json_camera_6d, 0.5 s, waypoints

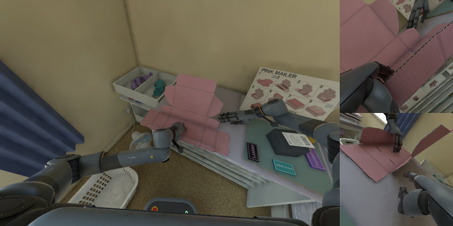R 418 80 723, -10 65 75, -96 -25 9, 50, tips 28 82 93, 33 143 96, 6 153 101, -22 144 97. L 56 137 677, 10 54 84, -53 74 -41, 96, tips 17 13 122, 29 -107 123, 6 -101 125, -18 -107 121. Base. Head 3 48. Camera 1363, 0 -67 -74
{"right": {"position": [0.418, 0.080, 0.723], "rotation": [-0.245, 0.717, -0.653, -0.964, -0.251, 0.086], "gripper": 0.050, "thumb": [0.028, 0.082, 0.093], "index": [0.033, 0.143, 0.096], "middle": [0.006, 0.153, 0.101], "ring": [-0.022, 0.144, 0.097]}, "left": {"position": [0.056, 0.137, 0.677], "rotation": [0.843, 0.400, -0.360, -0.529, 0.742, -0.412], "gripper": 0.096, "thumb": [0.017, 0.013, 0.122], "index": [0.029, -0.107, 0.123], "middle": [0.006, -0.101, 0.125], "ring": [-0.018, -0.107, 0.121]}, "base": [0.000, 0.000, 0.000], "head": [0.052, 0.839]}

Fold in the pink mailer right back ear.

{"right": {"position": [0.419, 0.081, 0.726], "rotation": [-0.244, 0.715, -0.655, -0.965, -0.249, 0.088], "gripper": 0.049, "thumb": [0.028, 0.082, 0.092], "index": [0.033, 0.143, 0.096], "middle": [0.006, 0.153, 0.102], "ring": [-0.022, 0.144, 0.097]}, "left": {"position": [0.051, 0.146, 0.688], "rotation": [0.853, 0.387, -0.350, -0.516, 0.720, -0.463], "gripper": 0.096, "thumb": [0.017, 0.013, 0.122], "index": [0.029, -0.107, 0.123], "middle": [0.006, -0.101, 0.126], "ring": [-0.018, -0.107, 0.121]}, "base": [0.000, 0.000, 0.001], "head": [0.055, 0.838]}
